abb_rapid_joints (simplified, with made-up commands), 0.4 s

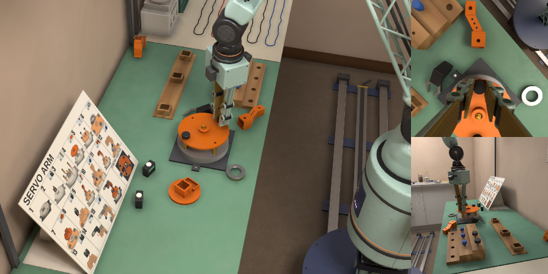R joints 7 28 129 0 22 134, 604 -74 104, 2 0 -100, -63 77 -2, 24. Torso joints 55. Base. Camera 419 1253 1339, 12 -70 -71, -98 -21 4
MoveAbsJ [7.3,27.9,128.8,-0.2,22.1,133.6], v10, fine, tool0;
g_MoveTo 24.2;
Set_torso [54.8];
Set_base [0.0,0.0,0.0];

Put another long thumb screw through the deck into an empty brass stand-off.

MoveAbsJ [7.1,28.1,128.5,-1.1,22.8,165.9], v10, fine, tool0;
g_MoveTo 39.7;
Set_base [0.0,0.1,0.0];
